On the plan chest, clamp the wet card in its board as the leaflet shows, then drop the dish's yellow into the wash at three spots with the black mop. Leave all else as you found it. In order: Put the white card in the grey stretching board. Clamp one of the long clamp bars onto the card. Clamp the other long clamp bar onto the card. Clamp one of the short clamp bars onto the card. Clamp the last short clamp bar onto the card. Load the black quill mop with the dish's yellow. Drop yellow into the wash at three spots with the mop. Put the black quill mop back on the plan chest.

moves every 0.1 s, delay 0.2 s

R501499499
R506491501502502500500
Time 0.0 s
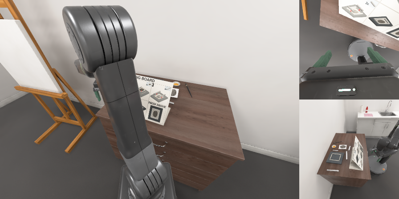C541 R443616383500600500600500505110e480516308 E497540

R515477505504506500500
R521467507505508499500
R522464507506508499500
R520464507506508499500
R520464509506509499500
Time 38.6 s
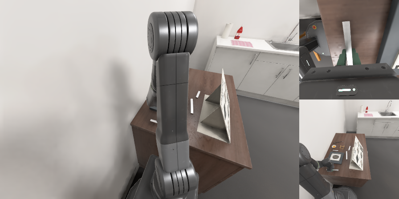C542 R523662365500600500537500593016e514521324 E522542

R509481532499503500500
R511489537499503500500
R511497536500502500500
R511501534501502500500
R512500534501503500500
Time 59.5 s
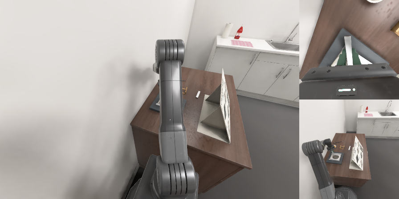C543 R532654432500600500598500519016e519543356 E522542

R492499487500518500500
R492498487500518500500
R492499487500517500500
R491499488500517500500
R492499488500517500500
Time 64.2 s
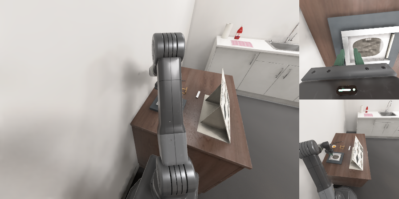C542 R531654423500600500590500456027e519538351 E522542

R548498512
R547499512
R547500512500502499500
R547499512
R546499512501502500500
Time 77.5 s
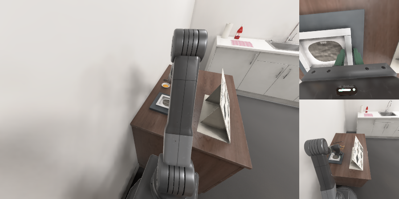C543 R557660404500600500590500456023e532534346 E522542

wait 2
R500488499
R500477499500501500505
R499472499500508500500
R497473500500515500503
R496474501500518500500
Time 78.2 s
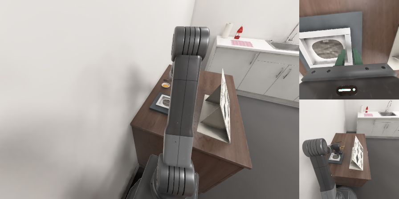C543 R557654404500600500589500455023e532532343 E522542

R497474501500518500504
R498473502500519501500
R497473501500519501500
R497473501500518500500
R497473500500518500503
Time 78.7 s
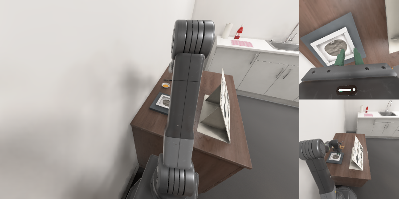C543 R555638405500600500566500425027e530526334 E522542

R498472500500518500500
R498472500500518500500
R497472500500519500500
R497472499500519500500
R497472499500518500500
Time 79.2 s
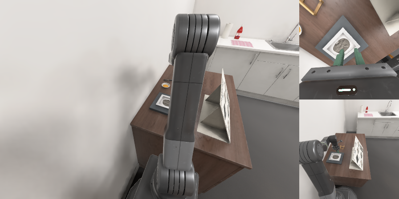C542 R554624406500600500537500407030e528522328 E522542

R496473500500518500504
R496474501500518500500
R497475501500517500500
R499484500500511501500
hold
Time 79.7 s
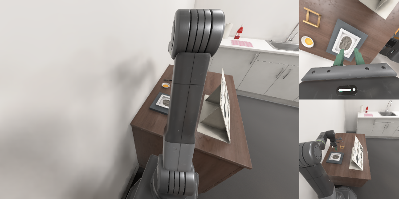C542 R552610407500600500504500400034e527520323 E522542

R500500499
hold
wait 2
R500497499
R500491499e500492500
R500483499e500483500
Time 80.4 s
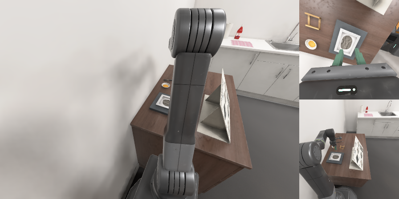C542 R552608407499600500501500400034e527520323 E522542

R500476499e500478499
R500474498e500478499
R500474498e500478498
R500477499e500479500
R500479499e500479500
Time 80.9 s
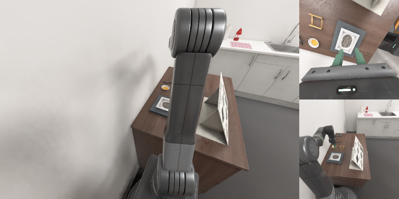C542 R552607407499600500501500400034e527519322 E522542

R500480499e500479500
R500484499e500480501
R500491499e500486502
hold
hold
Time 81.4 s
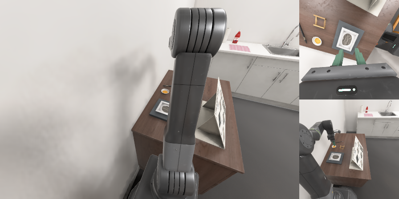C542 R552607407500600500501500400034e527520322 E522542

R500499498
hold
hold
B500497500
B500491500
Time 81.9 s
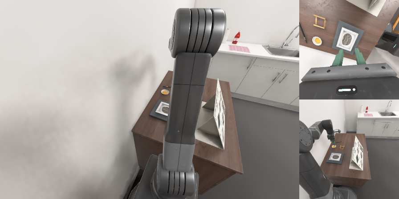C542 R552609407500600500501500400034e527520323 E522542

B500483500
R502499498 B500476500
B500468500
B499461500
B499455501
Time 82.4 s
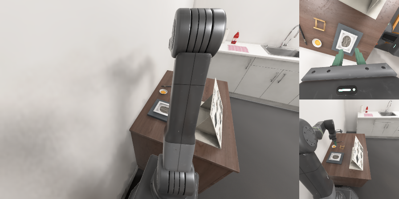C543 R552608407500600500501500400034e528520322 E522542

B500450501
B500444500
B499439500
B499435500
B500432500
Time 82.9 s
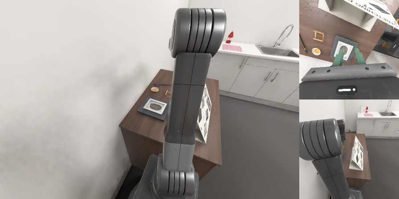C543 R552609407500600500501500400034e531520321 E522542

B500430500
B499428501
B499428501
B499428500
B499428500
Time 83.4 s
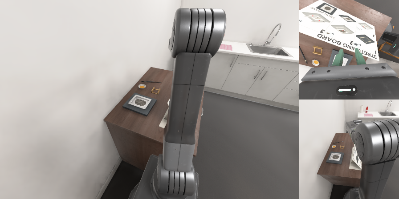C543 R552609407500600500501500400034e531520321 E522542

B500429500
B500432501
B499436501
B499440500
B500445500
